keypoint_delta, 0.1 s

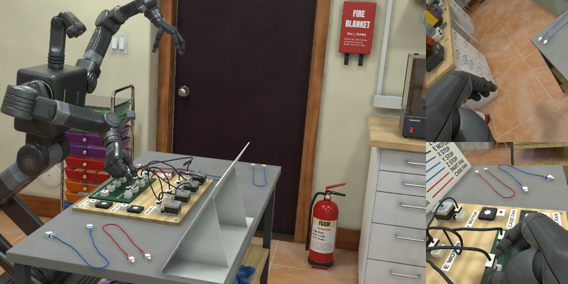R -223 575 1724, 65 74 -20, -29 0 -96, 6, tips 14 33 124, 15 63 126, 7 45 62, -10 43 56, -22 42 51. L -181 236 2428, 0 100 0, -97 0 22, 96, tips 15 12 123, 21 -106 124, 4 -106 125, -13 -107 122, -28 -104 102. Base. Camera 1498, 1 25 97, 100 -5 0

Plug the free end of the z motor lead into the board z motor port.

R499501501500500493503500505t501509498i501491497m500500500r500500500l500500500 L500500500 B500500500
